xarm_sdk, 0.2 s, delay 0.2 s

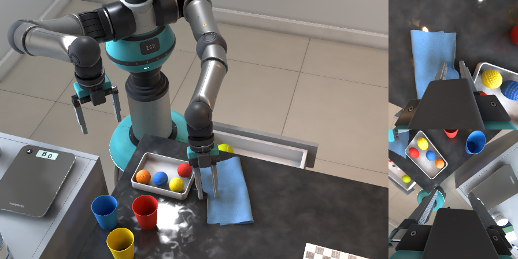R 424 -274 970, 0 0 -100, 0 -100 0, 80. L 615 -70 768, 40 -10 -91, -35 -94 -5, 30. Camera 1386 -457 1923, -63 29 -72, 45 89 -3
right.set_servo_cartesian([423.8, -274.3, 969.8, -180.0, 0.0, 0.0])
right.set_gripper_position(850)
left.set_servo_cartesian([614.6, -69.8, 767.8, -176.9, -23.8, -21.7])
left.set_gripper_position(323)

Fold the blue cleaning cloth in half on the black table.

right.set_servo_cartesian([423.9, -274.2, 969.8, -180.0, 0.0, 0.0])
left.set_servo_cartesian([615.0, -69.7, 768.5, -176.9, -23.9, -22.2])
left.set_gripper_position(4)
